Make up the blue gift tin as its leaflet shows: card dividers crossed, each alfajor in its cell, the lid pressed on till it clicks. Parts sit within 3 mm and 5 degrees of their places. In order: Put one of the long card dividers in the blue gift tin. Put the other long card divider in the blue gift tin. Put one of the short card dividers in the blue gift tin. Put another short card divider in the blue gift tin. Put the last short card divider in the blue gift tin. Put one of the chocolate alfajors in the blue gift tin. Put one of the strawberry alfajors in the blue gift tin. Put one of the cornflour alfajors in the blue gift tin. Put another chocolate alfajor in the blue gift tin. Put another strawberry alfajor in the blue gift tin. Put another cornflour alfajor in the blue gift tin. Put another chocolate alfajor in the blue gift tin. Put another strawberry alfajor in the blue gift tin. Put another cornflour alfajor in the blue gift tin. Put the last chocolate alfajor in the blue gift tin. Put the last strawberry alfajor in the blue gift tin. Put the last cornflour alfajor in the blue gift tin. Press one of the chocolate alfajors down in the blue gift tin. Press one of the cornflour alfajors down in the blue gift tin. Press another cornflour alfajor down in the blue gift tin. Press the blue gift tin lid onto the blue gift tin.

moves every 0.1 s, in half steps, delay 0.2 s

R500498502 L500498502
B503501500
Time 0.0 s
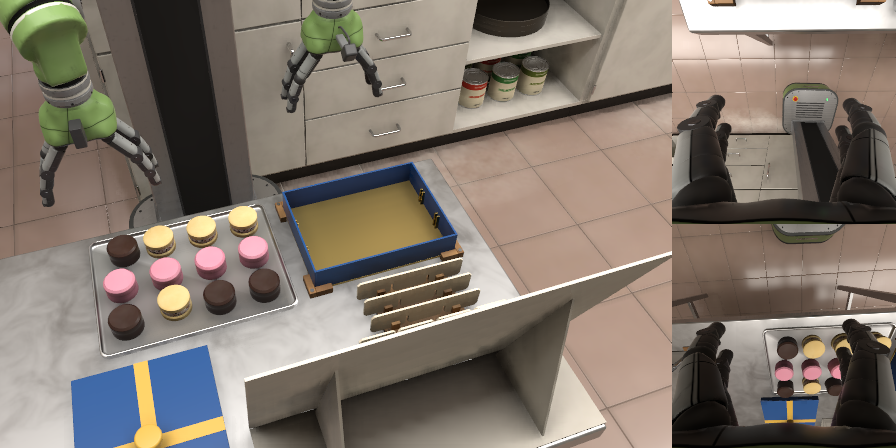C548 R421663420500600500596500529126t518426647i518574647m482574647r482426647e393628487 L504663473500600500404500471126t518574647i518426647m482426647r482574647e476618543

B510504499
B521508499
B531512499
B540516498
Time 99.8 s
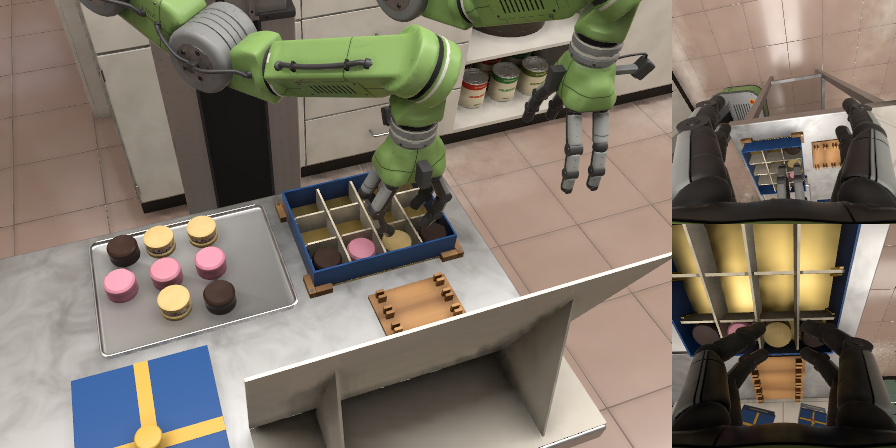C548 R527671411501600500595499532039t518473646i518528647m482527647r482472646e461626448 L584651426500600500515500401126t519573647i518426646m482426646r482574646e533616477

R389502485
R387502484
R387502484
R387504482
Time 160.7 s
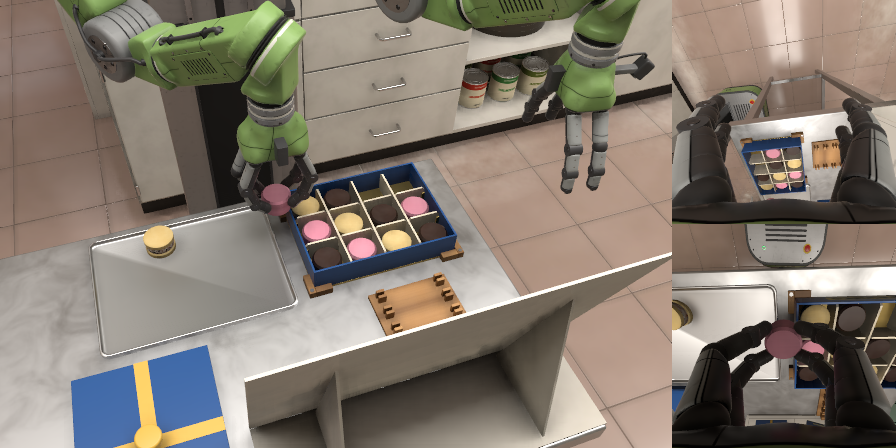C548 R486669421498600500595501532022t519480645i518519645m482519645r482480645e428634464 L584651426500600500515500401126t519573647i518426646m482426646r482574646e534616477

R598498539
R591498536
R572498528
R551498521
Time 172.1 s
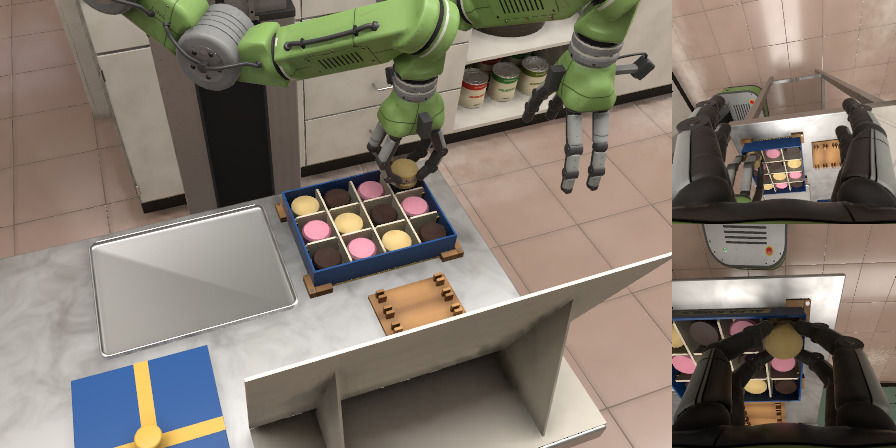C548 R533674439500600500595500532022t519481646i518519646m482519645r482480646e461633460 L584651426500600500515500401126t519573647i518426646m482426646r482574646e534616477

Rt500499500i500501500m500501500r500499500
Rt500498500i500502500m500502500r500498500
Rt500498500i500502500m500502500r500498500
Rt499494500i500506500m500505500r500495500
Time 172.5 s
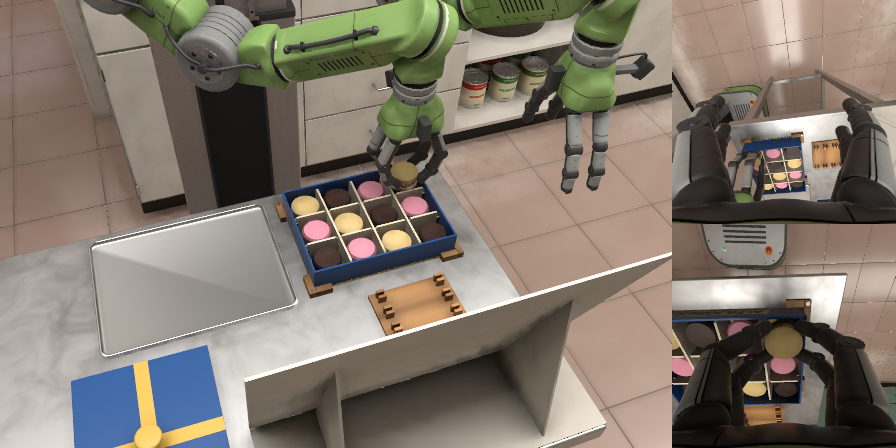C548 R533675439500600500595500532025t519480646i518520646m482521646r482478646e461634460 L584651426500600500515500401126t519573647i518426646m482426646r482574646e534616477

Rt499493500i500507500m500506500r500494500
Ri500505500m500504500r500496500
Rt500498500i500504500m500504500
Ri500504501m500503501
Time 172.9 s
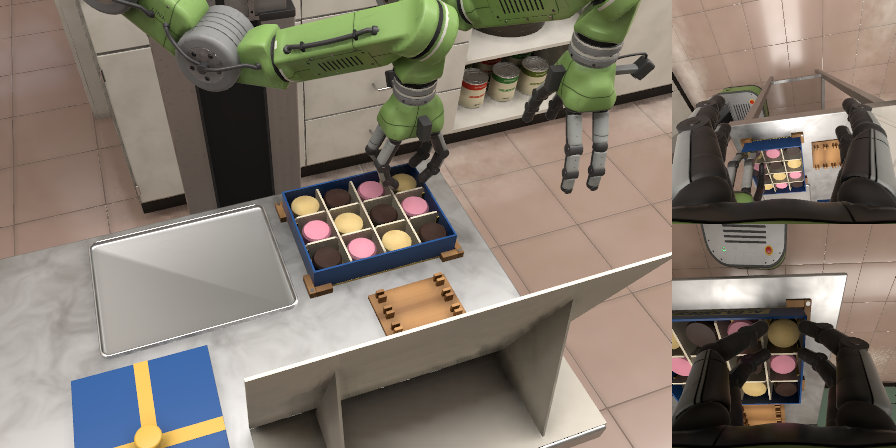C548 R533675439500600500595499532034t519474646i518524646m482525646r482474646e461634460 L584651426500600500515500401126t519573647i518426646m482426646r482574646e534616477

Rm500501501
Ri500503501
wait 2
R498488500
R499480496500500502500
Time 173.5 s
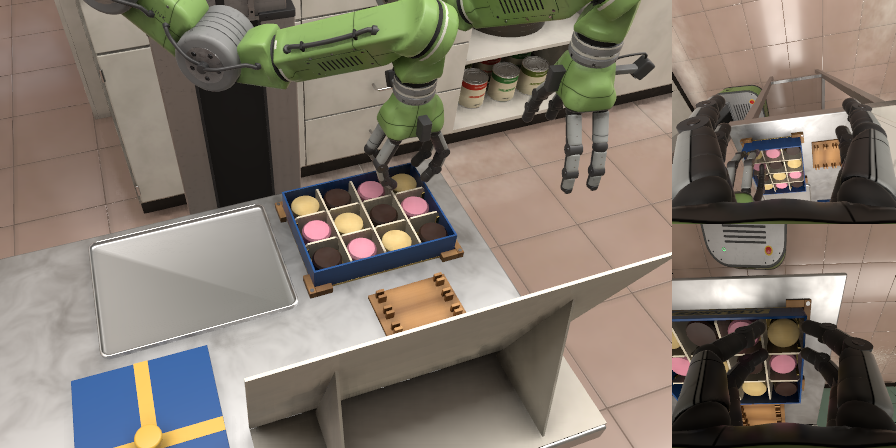C548 R533675439501600500595499532039t519472646i518527646m482528647r482472646e461634460 L584651426500600500515500401126t519573647i518426646m482426646r482574646e534616477

R504480482i500500501
R508486463i500499500
R515492440
R521496421
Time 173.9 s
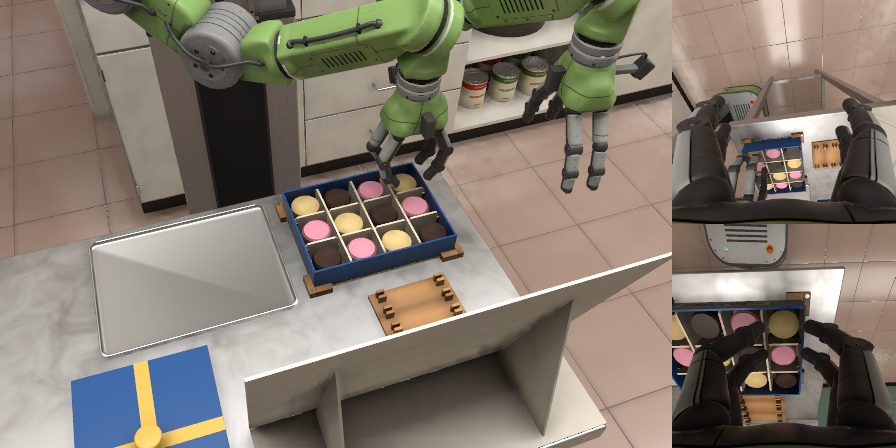C548 R534672436500600500595500532041t519472646i518530647m482528647r482472646e463632459 L584651426500600500515500401126t519573647i518426646m482426646r482574646e534616477

R522498417
R519496422i500499500
R512496445
R507496469
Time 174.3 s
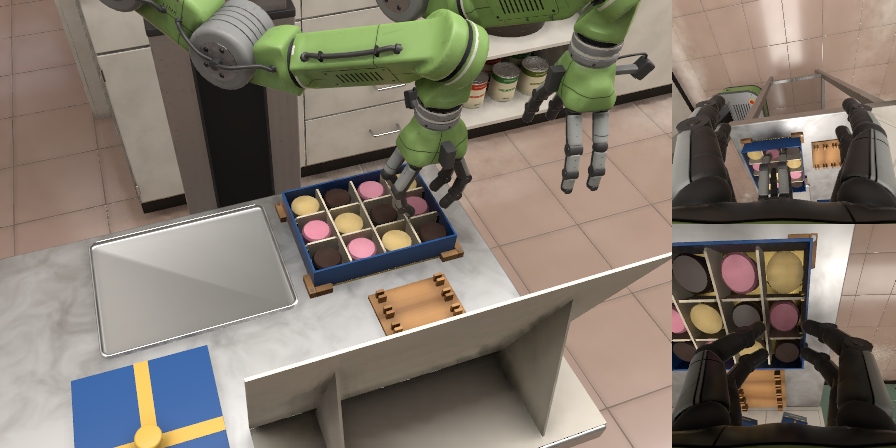C548 R538672421499600501595501532040t519472646i518529647m482528647r482472646e469626451 L584651426500600500515500401126t519573647i518426646m482426646r482574646e534616477

R501496486
R498498498
hold
hold
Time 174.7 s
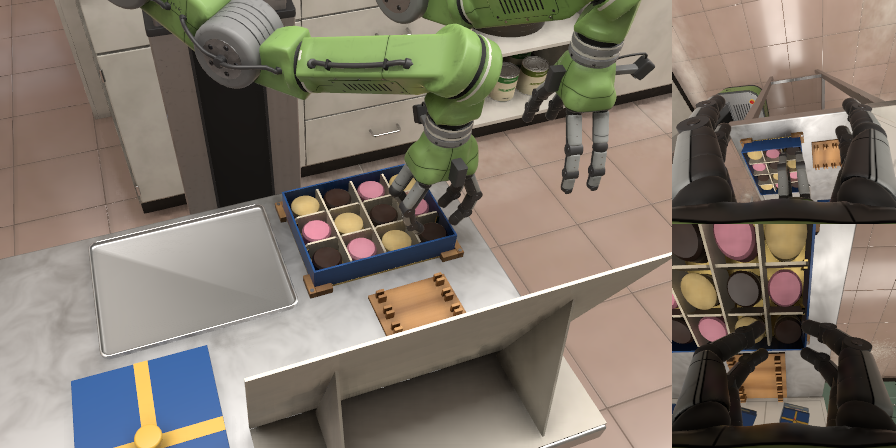C548 R540671412499600501595500532040t519472646i518528647m482528647r482472646e472622446 L584651426500600500515500401126t519573647i518426646m482426646r482574646e533616477

Rt500500501
Rt500507502i500497502m500497502r500504502
Rt500529502i500494506m500494506r500508506
Rt500550495i500491508m500490508r500512509
Rt500560483i500482505m500481505r500515506
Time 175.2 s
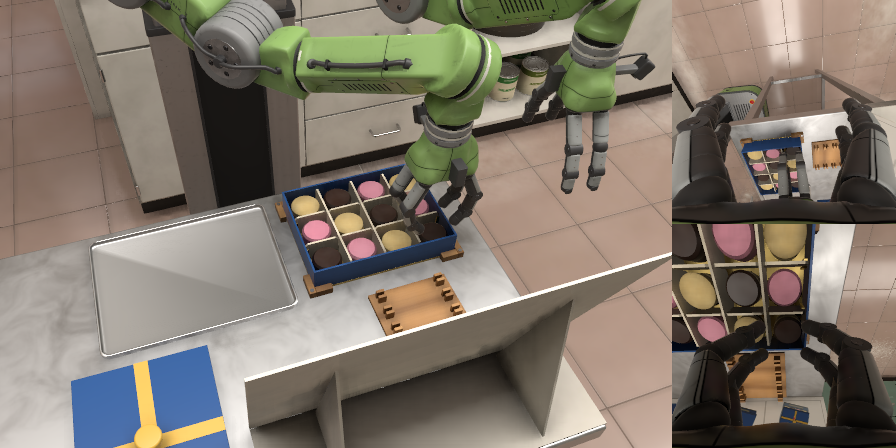C548 R540671412500600500595500532038t519473647i518528647m482528647r482472647e472622446 L585651426500600500515500401126t519573647i518426646m482426646r482574646e533616477

Rt500543481i500487503m500486503r500514503
Rt499525485i500488500m500491501r500510500
Rt499515490i500485499m500495500r500503500
Rt497509494i500482497m500495497r500504496
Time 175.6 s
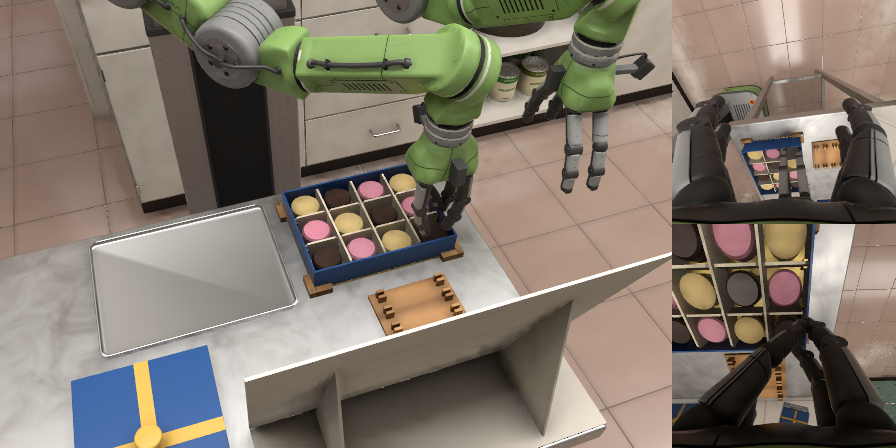C548 R540671413500600500595500532000t519521645i518529657m482514655r482485656e472622446 L584651426500600500515500401126t519573647i518426646m482426646r482574646e533616477

Rt491498500i500470483m500493485r500506485
Rt487486503i500475465m500497467r500504467
Rt486480504i500480456m500501458r500499459
Rt491485502i500486459m500504468r500496466
